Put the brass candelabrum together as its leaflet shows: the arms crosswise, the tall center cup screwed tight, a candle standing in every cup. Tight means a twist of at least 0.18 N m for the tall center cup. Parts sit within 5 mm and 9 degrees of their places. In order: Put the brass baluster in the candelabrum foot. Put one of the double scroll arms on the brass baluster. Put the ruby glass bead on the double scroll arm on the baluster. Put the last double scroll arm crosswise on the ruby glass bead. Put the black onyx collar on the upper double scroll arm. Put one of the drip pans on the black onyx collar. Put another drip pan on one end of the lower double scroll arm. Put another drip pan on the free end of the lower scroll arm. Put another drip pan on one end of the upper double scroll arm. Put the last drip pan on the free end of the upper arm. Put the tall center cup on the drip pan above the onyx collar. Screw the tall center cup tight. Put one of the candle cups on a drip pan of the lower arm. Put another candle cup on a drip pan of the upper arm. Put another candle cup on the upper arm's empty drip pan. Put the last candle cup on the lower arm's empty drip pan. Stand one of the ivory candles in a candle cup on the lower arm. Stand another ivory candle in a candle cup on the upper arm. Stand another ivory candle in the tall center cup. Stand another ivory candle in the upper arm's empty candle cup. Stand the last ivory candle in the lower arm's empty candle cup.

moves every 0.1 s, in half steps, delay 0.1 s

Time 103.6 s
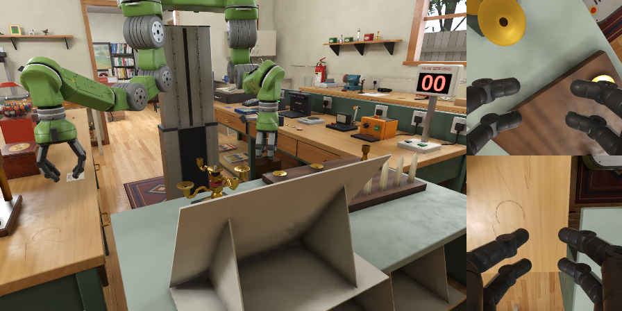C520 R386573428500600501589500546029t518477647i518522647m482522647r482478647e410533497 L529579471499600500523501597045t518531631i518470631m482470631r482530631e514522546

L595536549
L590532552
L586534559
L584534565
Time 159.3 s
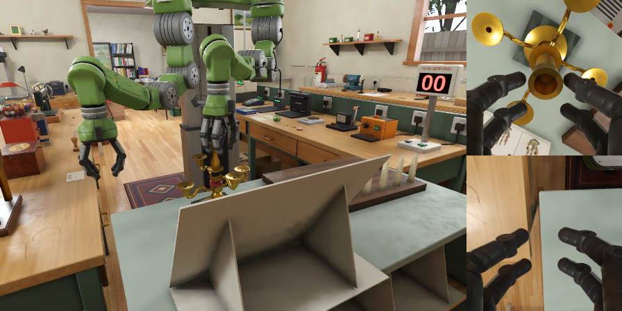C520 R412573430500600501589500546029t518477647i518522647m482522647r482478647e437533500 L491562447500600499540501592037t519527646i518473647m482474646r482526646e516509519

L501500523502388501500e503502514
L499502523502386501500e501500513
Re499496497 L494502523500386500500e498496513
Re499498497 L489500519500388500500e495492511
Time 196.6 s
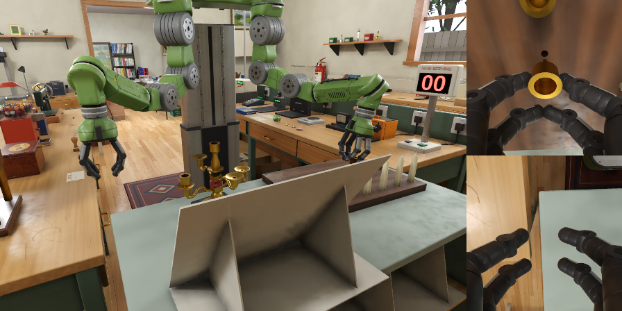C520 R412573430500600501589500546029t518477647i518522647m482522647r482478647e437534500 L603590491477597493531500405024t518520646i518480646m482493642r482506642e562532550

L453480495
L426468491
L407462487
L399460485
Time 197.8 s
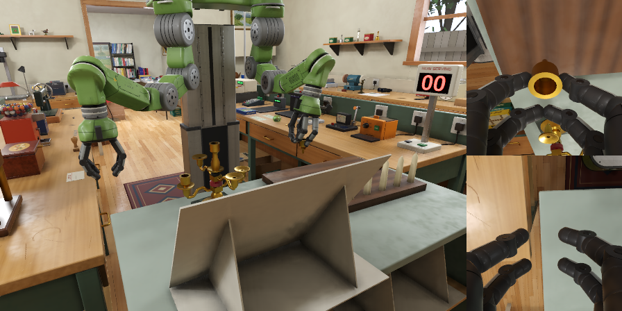C520 R412573430500600501589500546029t518477647i518522647m482522647r482478647e437534500 L552569482478597492531500405024t518520646i518480646m482493642r482506642e542528558

L401472486
L398474486
L395474487
L394480486
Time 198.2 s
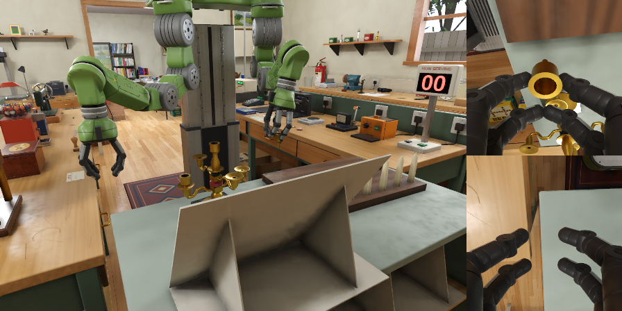C520 R412573430500600501589500546029t518477647i518522647m482522647r482478647e437534500 L531562478478597493530500405024t518520646i518480646m482493642r482506642e537525557

L393484483499502502500
L396490482
L396492482
L396492482
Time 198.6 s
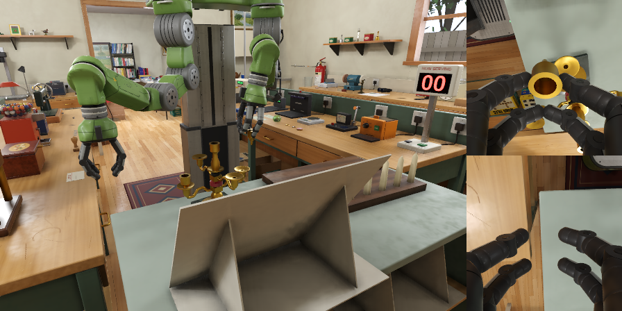C520 R412573430500600501589500546029t518477647i518522647m482522647r482478647e437534500 L508558475478597493529500404024t518520646i518480646m482493642r482506642e532523552

L398490483
L396492485
L396496485499502502500
L405504486
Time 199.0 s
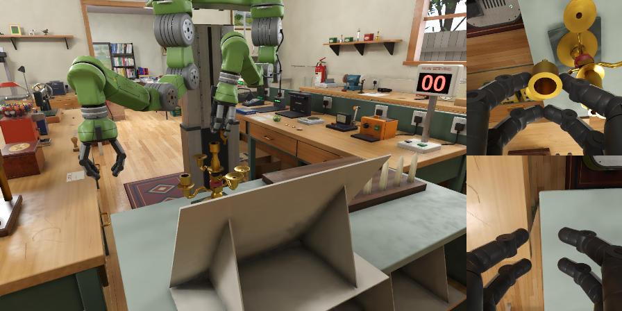C520 R412573430500600501589500546029t518477647i518522647m482522647r482478647e437534500 L485557471478597493529500404024t518520646i518480646m482493642r482506642e524521544

L421514488
L451530493
L478538497
L497528501
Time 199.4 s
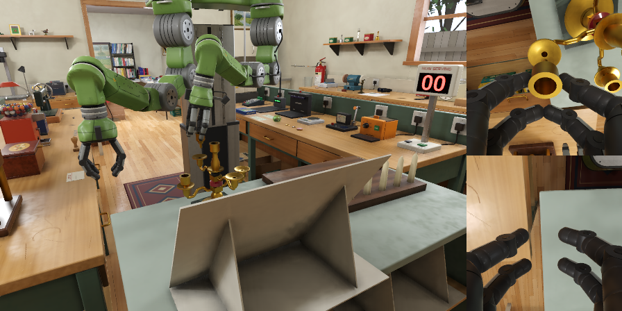C520 R412573430500600501589500546029t518477647i518522647m482522647r482478647e437534500 L468559468478597494528500404024t518520646i518480646m482493642r482506642e516520538

hold
hold
hold
L499514504
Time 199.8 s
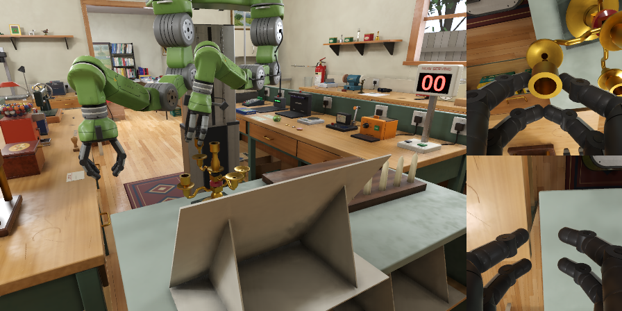C520 R412573430500600501589500546029t518477647i518522647m482522647r482478647e437534500 L468563467477597493528500404024t518520646i518480646m482493642r482506642e516522539

L499526504
L501532506
L502526504498500499500
L502516504
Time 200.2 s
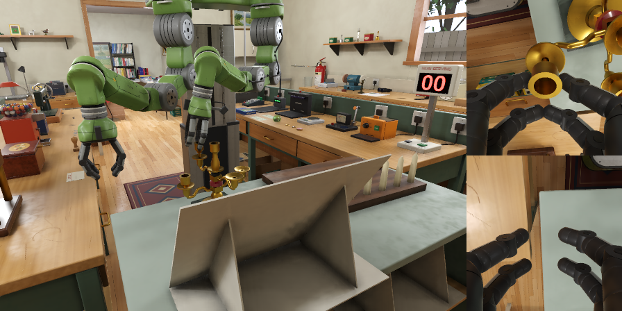C520 R412573430500600501589500546029t518477647i518522647m482522647r482478647e437534500 L468567468477597493528500404024t518520646i518480646m482493642r482506642e516524539

hold
L501502503500500500500
hold
hold
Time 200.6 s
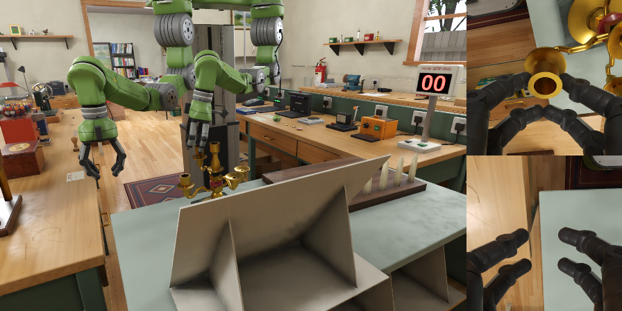C520 R412573430500600501589500546029t518477647i518522647m482522647r482478647e437534500 L468569468477597493528499404024t518520646i518480646m482493642r482506642e517525540

L501508503
L501516503
hold
hold
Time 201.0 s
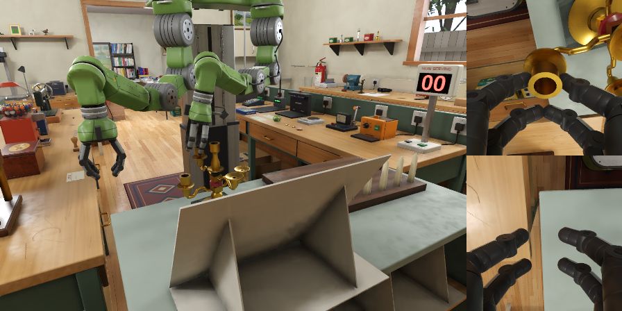C520 R412573430500600501589500546029t518477647i518522647m482522647r482478647e437534500 L468571468478597493528500404024t518520646i518480646m482493642r482506642e517526540

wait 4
L502504504
hold
hold
Lt500492497i500513495m500502499r500498499
Lt500497499i500505499m500501500r500499500
L502502504t500501500i500499500m500499500r500501500
Lt500501500i500499500
Lt500502500i500498500m500498500r500502500
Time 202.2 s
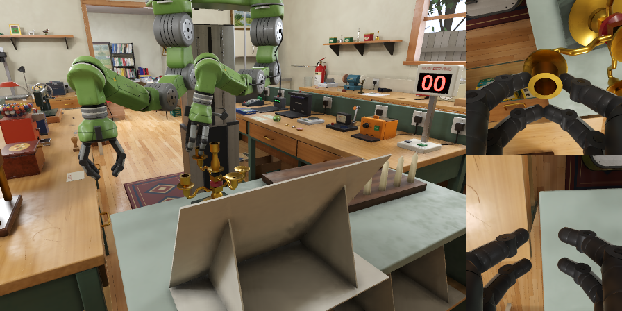C520 R412573430500600501589500546029t518477647i518522647m482522647r482478647e437534500 L468571468478597493528499404026t518521646i518480647m482493642r482507643e517526540

Lt500502500i500498500m500497500r500503500
Lt500506500i500494500m500491501r500509501
Lt500507500i500493500m500484503r500516503
Lt500505500m500484503r500516503
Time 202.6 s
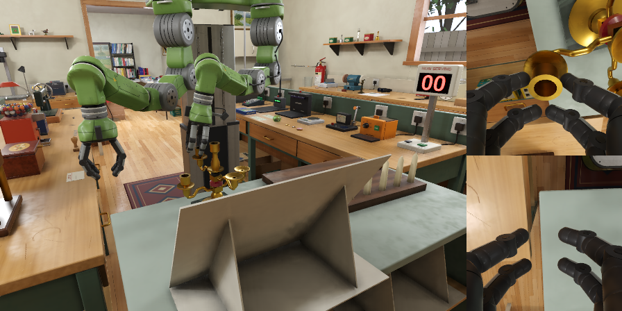C520 R412573430500600501589500546029t518477647i518522647m482522647r482478647e437534500 L468571468478597493528500404032t518524646i518477647m482489642r482511643e517526540

Lm500488503r500512503
Lm500493502r500507502
Lr500504501
L501500503
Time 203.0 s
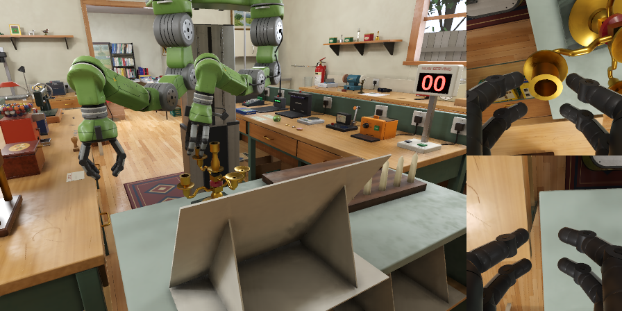C520 R412573430500600501589500546029t518477647i518522647m482522647r482478647e437534500 L468571468478597493528499404042t518529646i518471647m482473646r482526646e517526540

Lm500499500
L501496503r500501500
L502476504
L509452504
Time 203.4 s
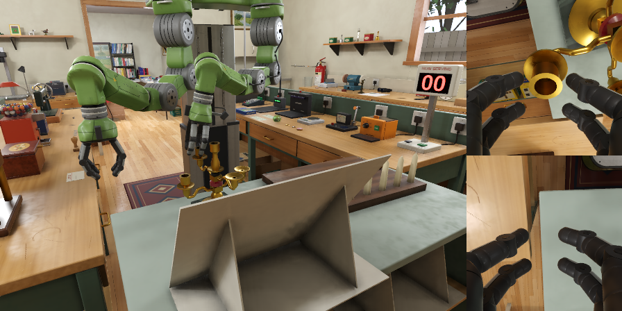C520 R412573430500600501589500546029t518477647i518522647m482522647r482478647e437534500 L468570468478597493528500404042t518529646i518471647m482471647r482529647e517526540

L533436505
L560436507500498500500
L586464508e535488512
Re499494497 L604496508503496499500e539512514
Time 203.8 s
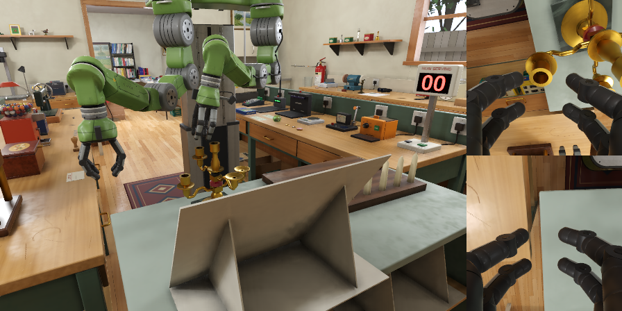C520 R412573430500600501589499546029t518477647i518522647m482522647r482478647e437534500 L477557469477597492529499404042t518529646i518471647m482471647r482529647e519521541

L611516508503496499500
L613522505500496500500
L612526506
L611530511501496498500
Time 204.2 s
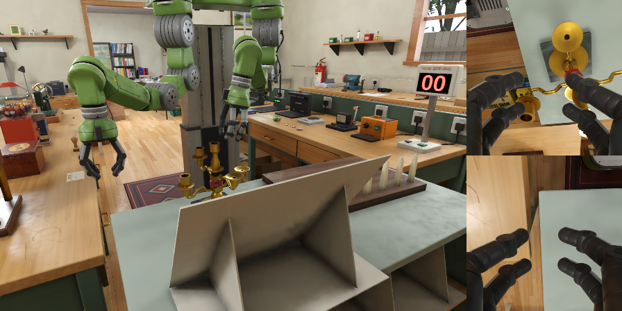C520 R412573430500600501589500546029t518477647i518522647m482522647r482478647e437534500 L500560469477597492532499405042t518529646i518471647m482471647r482529647e528525546

L612532513
L614532515501496498500
L614530515
L612528513500496500500
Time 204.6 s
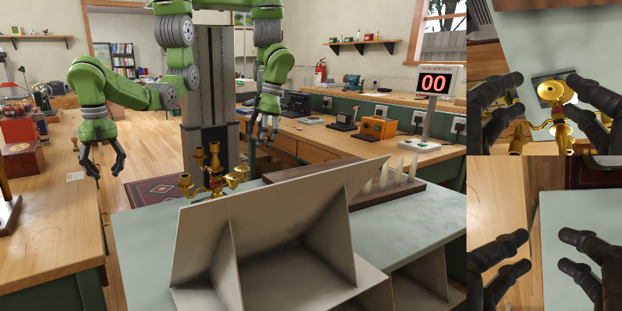C520 R412573430500600501589500546029t518477647i518522647m482522647r482478647e437534500 L524566472477597492534500406042t518529646i518471647m482471647r482529647e535528550

L609530518
L608532523499496497500
L609530528499496497500
L608530530499496497500
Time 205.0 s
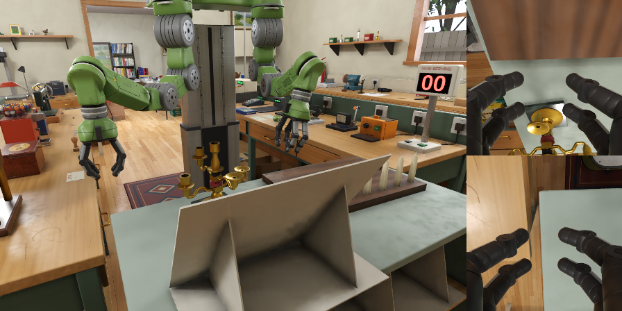C520 R412573430500600501589500546029t518477647i518522647m482522647r482478647e437534500 L547572475477597491536500407042t518529646i518471647m482471647r482529647e541531553

L609530528498496499500
L609532528500496500500
L607530532501496498500
L604528535501496498500
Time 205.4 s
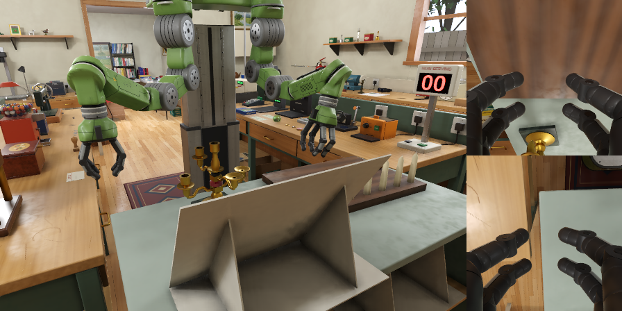C520 R412573430500600501589500546029t518477647i518522647m482522647r482478647e437534500 L570578481476597491539500408042t518529646i518471647m482471647r482529647e547534553

L604526539499496497500
L604526542499496497500
L603526541499496497500
L604524539501496498500
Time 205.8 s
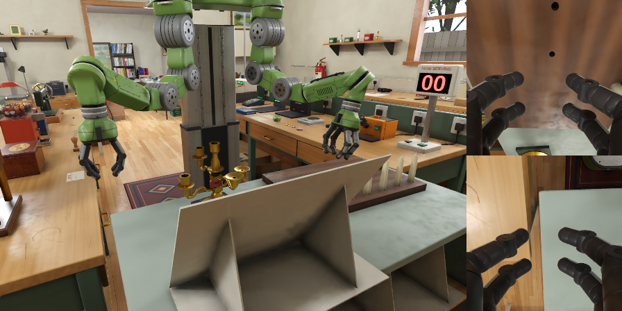C520 R412573430500600501589500546029t518477647i518522647m482522647r482478647e437534500 L592583489477597490541500409042t518529646i518471647m482471647r482529647e555535553

L602524538501496498500
L599524536499496497500
L579520530
L556514521499498497500
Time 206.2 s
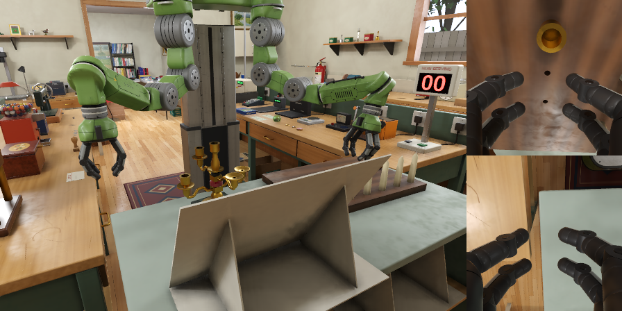C520 R412573430500600501589500546029t518477647i518522647m482522647r482478647e437534500 L614588497477597490544501410042t518529646i518471647m482471647r482529647e566536551

L528508512
hold
hold
hold
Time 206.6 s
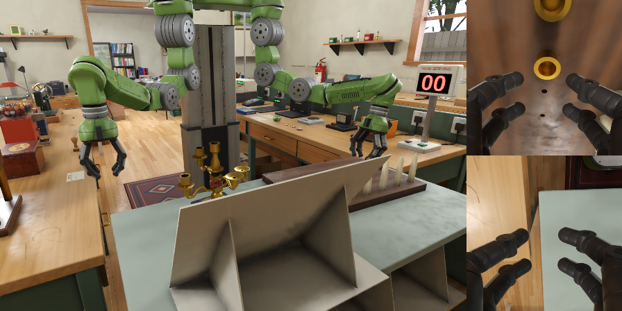C520 R412573430500600501589500546029t518477647i518522647m482522647r482478647e437534500 L619590499478597489544500410042t518529646i518471647m482471647r482529647e570535551

L500502500
hold
L502512501
L501528498
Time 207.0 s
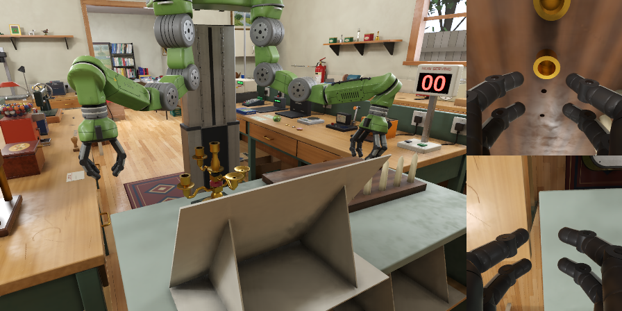C520 R412573430500600501589500546029t518477647i518522647m482522647r482478647e437534500 L619590498478597489544500410042t518529646i518471647m482471647r482529647e570536551

L501538498
L499540497
L500530500
L499516502
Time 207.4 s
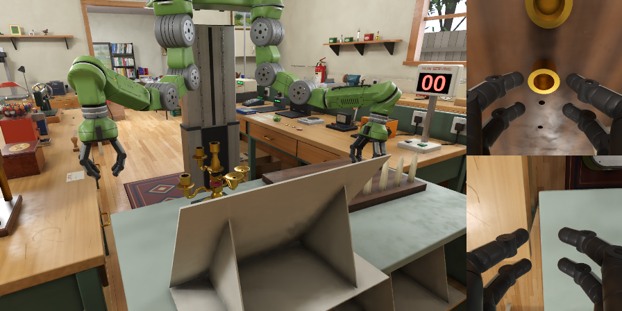C520 R412573430500600501589500546029t518477647i518522647m482522647r482478647e437534500 L619597498478597490544500410042t518529646i518471647m482471647r482529647e571538550

hold
L499502502
Lt500495500i500506500m500505500r500494500
Lt500489500i500511500m500511500r500489500
Lt500488500i500512500m500512500r500488500
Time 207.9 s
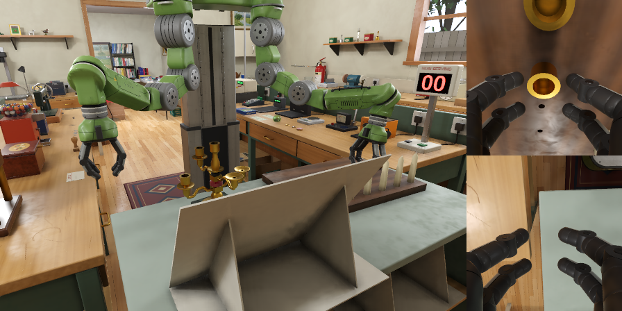C520 R412573430500600501589500546029t518477647i518522647m482522647r482478647e437534500 L619598498478597489544500410041t518528646i518472647m482472647r482528647e570539550

Lt500499499i500503499m500503499r500497499
Lt500496498i500508497m500506497r500494497
Lt500492496i500515494m500510495r500489495
Lt500488496i500516494m500513495r500486495
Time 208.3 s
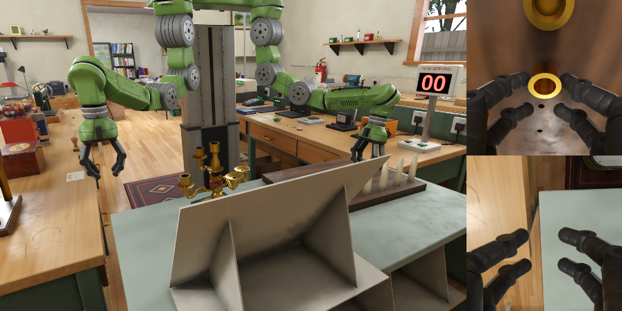C520 R412573430500600501589500546029t518477647i518522647m482522647r482478647e437534500 L619598498478597489544500410028t518522646i518479646m482481646r482518646e570539550

Li500515495r500490497
Lt500488497i500516495m500506499
hold
L499492502m500502500
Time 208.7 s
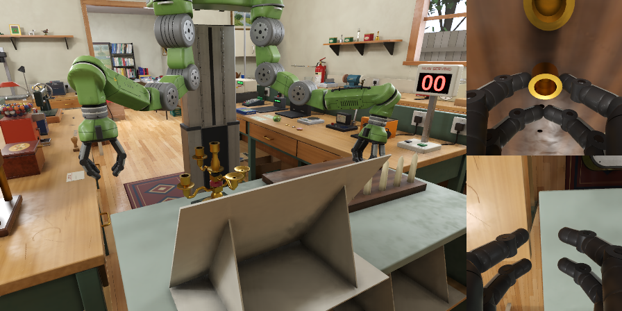C520 R412573430500600501589500546029t518477647i518522647m482522647r482478647e437534500 L619598497478597489544500410025t518521646i518480646m482493641r482507642e570539550

L497474501
L497462501
L500460500
L502470501
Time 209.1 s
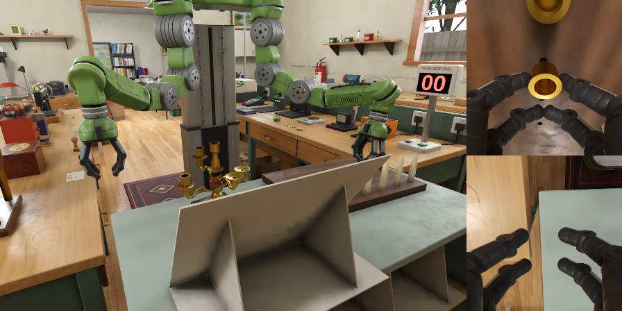C520 R412573430500600501589500546029t518477647i518522647m482522647r482478647e437534500 L619593497478597489544500410025t518521646i518480646m482493642r482507642e570537550

hold
hold
hold
L480496491
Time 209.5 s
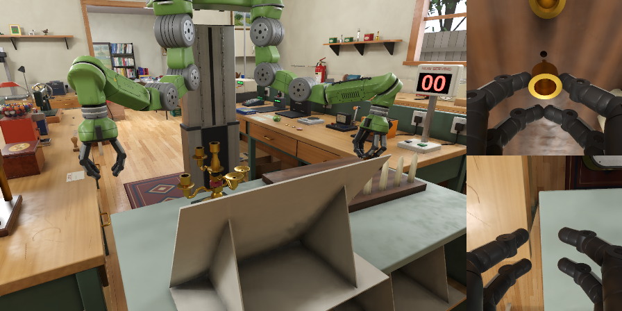C520 R412573430500600501589500546029t518477647i518522647m482522647r482478647e437534500 L619589497478597489544500410025t518521646i518480646m482493642r482507642e571535550

L455488477
L429482462
L413478450
L406478450
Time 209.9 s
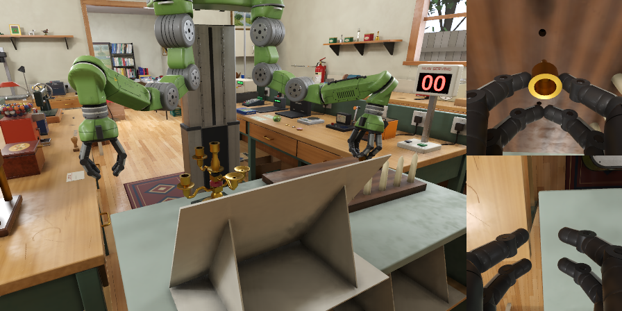C520 R413573430500600501589500546029t518477647i518522647m482522647r482478647e437534500 L611587492478597489544500410025t518521646i518480646m482493642r482507642e566535550

Re499494497 L406478453499502502500e462498491
L407478451
L408476447
L408476447
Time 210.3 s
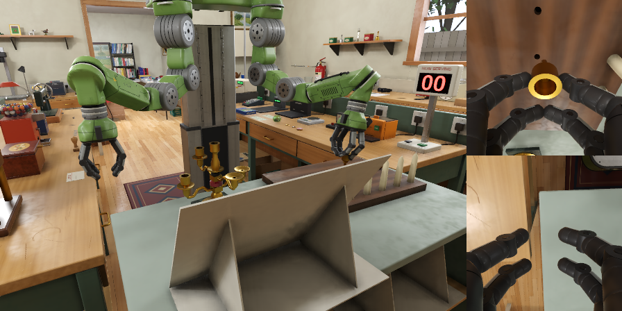C520 R412573430500600501589500546029t518477647i518522647m482522647r482478647e437534500 L591582481479597489544499410025t518521646i518480646m482493642r482507642e557535548

L410476448
L408476447499502502500
L409474445
L411472446
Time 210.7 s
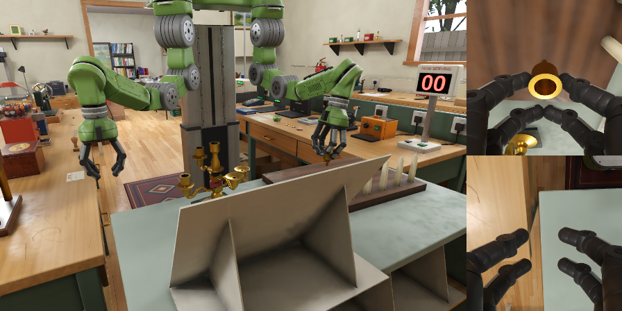C520 R412573430500600501589500546029t518477647i518522647m482522647r482478647e437533500 L571576470478597489543500410025t518521646i518480646m482493642r482507642e551532545

L412470447499502502500
L411472449
L408474450
L409476452
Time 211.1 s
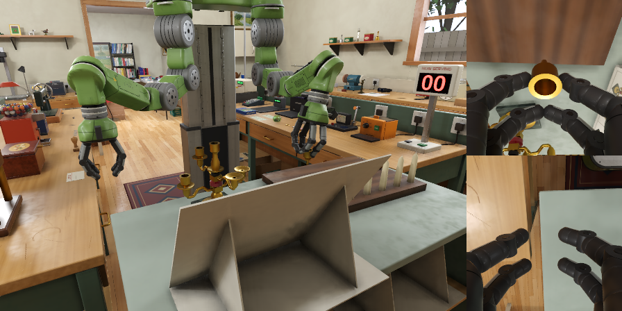C520 R412573430500600501589500546029t518477647i518522647m482522647r482478647e437533500 L552570458478597489542500409025t518521646i518480646m482493642r482507642e546528537

L407476451
L410476451500502500500
L410476451
L411474449
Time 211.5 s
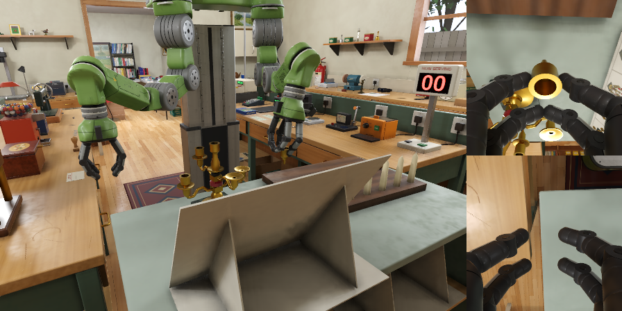C520 R412573430500600501589500546029t518477647i518522647m482522647r482478647e437533500 L532565447478597490542500409025t518521646i518480646m482493642r482507642e539523528

L411472449
L411472449497500501500
L410476451
L417486455
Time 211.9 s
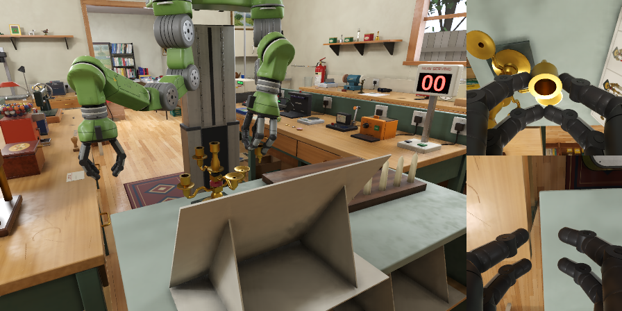C520 R412573430500600501589500546029t518477647i518522647m482522647r482478647e437534500 L512559435478597491541500409025t518521646i518480646m482493642r482507642e531515517

L431500463497502501500
L458520476
L482534490
L498526499
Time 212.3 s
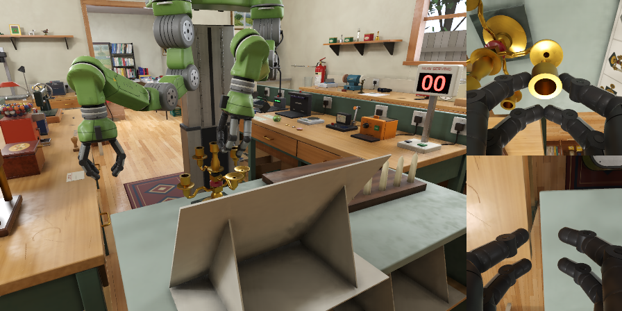C520 R412573430500600501589500546029t518477647i518522647m482522647r482478647e437533500 L497559427478597491540500408024t518520646i518480646m482493642r482507642e524510509

L503510502
hold
hold
hold
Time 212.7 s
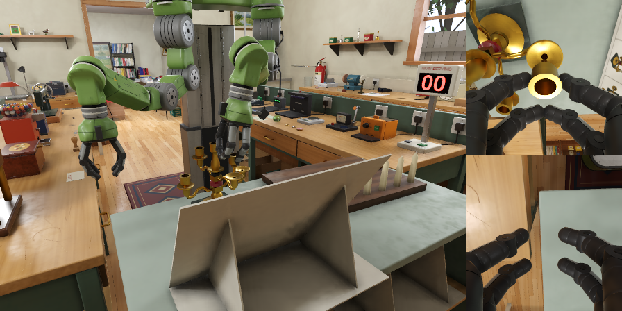C520 R412573430500600501589500546029t518477647i518522647m482522647r482478647e437533500 L497562426478597490540500408024t518520646i518480646m482493642r482507642e524511509

hold
L501514503
L502528504497500501500
L502530504
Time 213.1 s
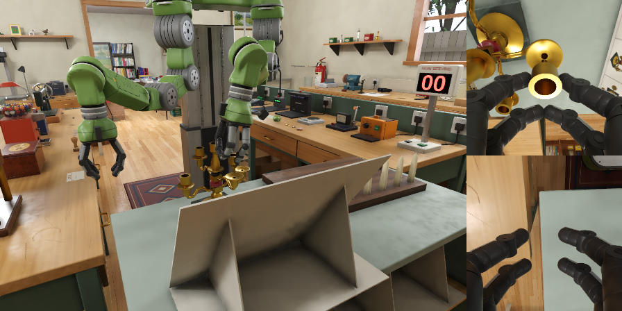C520 R412573430500600501589500546029t518477647i518522647m482522647r482478647e437533500 L497563426478597490540499408024t518520646i518480646m482493642r482507642e524512509

L501524503
L499514502
hold
Lt500488495i500515495
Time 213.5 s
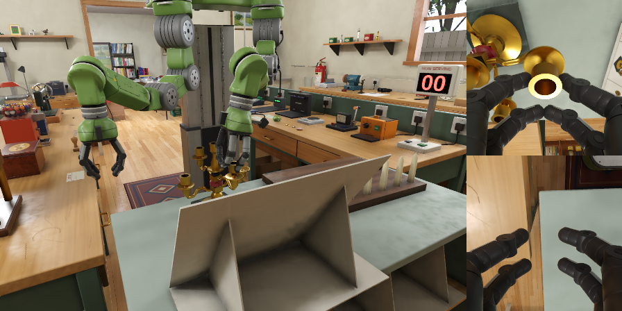C520 R412573430500600501589500546029t518477647i518522647m482522647r482478647e437533500 L497568426478597489540499408024t518520646i518480646m482493642r482507642e524515509

hold
L502502504
L502510504
L501516503
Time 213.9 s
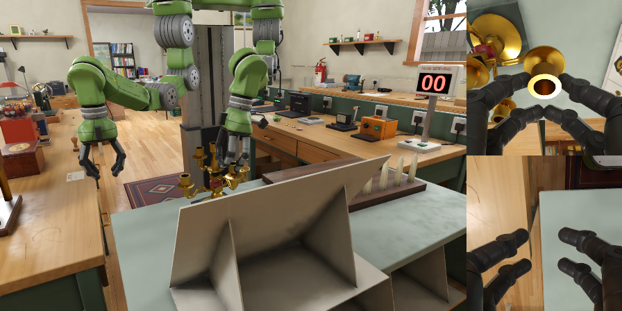C520 R412573430500600501589500546029t518477647i518522647m482522647r482478647e437533500 L497569426478597489540499408024t518520646i518480646m482493642r482507642e524515510

L501512503
L501504503
hold
hold
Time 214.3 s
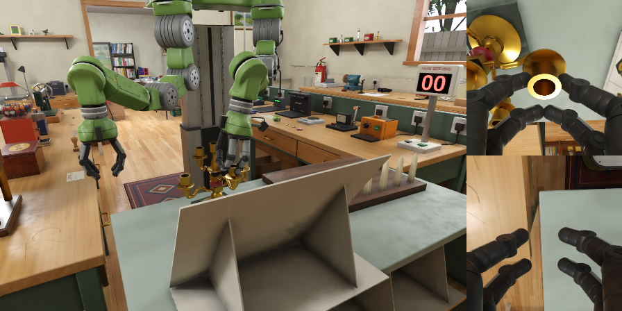C520 R412573430500600501589500546029t518477647i518522647m482522647r482478647e437533500 L497571426478597489540499408024t518520646i518480646m482493642r482507642e524516510

Lt500494498i500508498m500501500r500499500
Lt500499500i500501500m500501500r500499500
Lt500501500i500499500m500499500r500501500
Lt500502500i500499500m500498500r500502500
Lt500502500i500498500m500497500r500503500
Lt500503500i500497500m500497500r500503500
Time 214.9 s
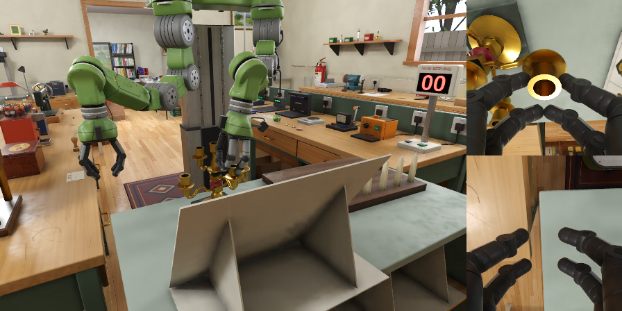C520 R412573430500600501589500546029t518477647i518522647m482522647r482478647e437533500 L497571426478597489540499408028t518522646i518478647m482492642r482508642e524516510

Lt500507500i500493500m500486502r500514502
Lt500506500i500495500m500484503r500516503
Li500496500m500485503r500515503
Lm500491502r500509502
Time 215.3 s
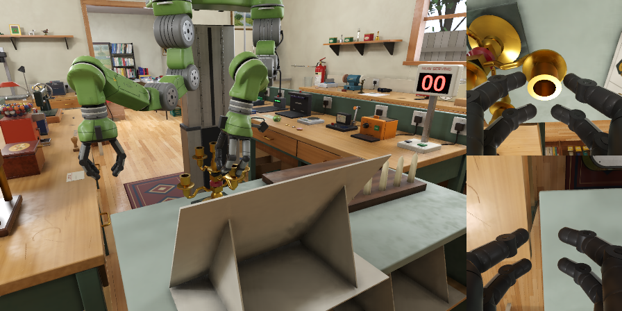C520 R412573430500600501589500546029t518477647i518522647m482522647r482478647e437533500 L497571426478597489540499408039t518528646i518473647m482481644r482519644e524516510

Lm500495502r500505502
Lm500497501r500503501
hold
hold
L502486504
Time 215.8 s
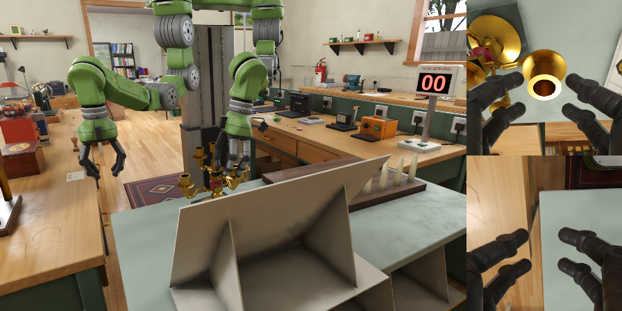C520 R412573430500600501589500546029t518477647i518522647m482522647r482478647e437533500 L497571426478597489540499408042t518529646i518471647m482472647r482528647e524516510

L505464506
L523452516500498500500
L551456532
L578470546
